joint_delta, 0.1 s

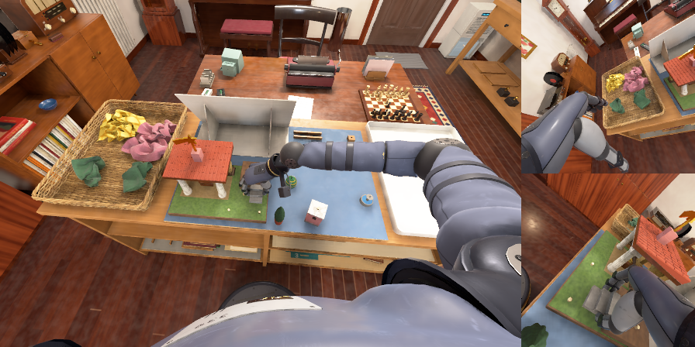R joints 59 41 -91 99 72 -37 -16, 463 -67 86, 1 0 -100, 29 96 0, 39, tips 15 18 124, 24 72 126, 6 72 125, -10 43 56, -22 42 51. L joints 6 72 39 117 79 -103 16, 398 463 464, 0 0 -100, -100 0 0, 96, tips 15 12 123, 21 -106 124, 4 -106 125, -13 -107 122, -28 -104 102. Torso joints 835. Base. Head -11 56. Camera 120 -14 714, 55 -11 -83, -20 -98 0

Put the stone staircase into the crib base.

R494445503448491501505485t501515497i499493499m499493498r500499500l500500500 B500500500
